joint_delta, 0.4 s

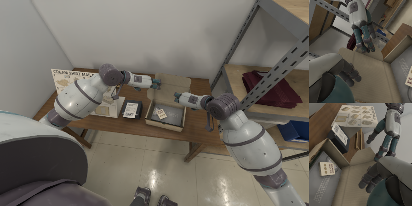R joints 28 33 -38 126 39 -63 -37, 552 -11 194, 54 2 -84, 13 98 11, 75, tips 21 11 153, 30 106 154, 6 106 154. L joints 12 47 -10 124 64 -54 -49, 569 225 220, 52 -5 -85, -29 93 -23, 101, tips 21 4 154, 30 -118 155, 5 -118 155. Torso joints 564. Base. Camera 104 24 755, 56 20 -81, 33 -94 0

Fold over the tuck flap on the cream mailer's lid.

R466484452536344551463498t500501500i500499500m500498500 L453502604459663547497506t500502500i500497500m500496500 B500500500
